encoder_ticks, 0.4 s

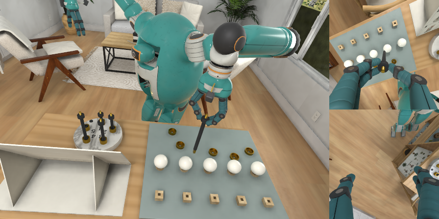R joints -20 134 45 106 131 -87 -54, 353 -305 326, 0 0 -100, 0 100 0, 126, tips 0 -75 146, 12 74 147, -12 74 147. L joints 83 120 -66 107 -67 96 -57, 292 515 284, 1 1 -100, 40 -92 0, 15, tips 0 17 144, 12 -15 146, -12 -16 146. Torso joints 486. Base. Camera 697 740 646, -56 -55 -62, -75 65 10
1822,3575,2561,3251,3541,1058,1439,126,0,-75,146,12,74,147,-12,74,147,2998,3414,1297,3270,1282,3142,1404,15,0,17,144,12,-15,146,-12,-16,146,486,0,0,2048

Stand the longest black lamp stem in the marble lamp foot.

1821,3575,2561,3251,3541,1059,1439,126,0,-75,146,12,74,147,-12,74,147,3036,3254,1403,3329,1303,3214,1660,0,0,3,139,12,-5,142,-12,-4,142,486,0,0,2048
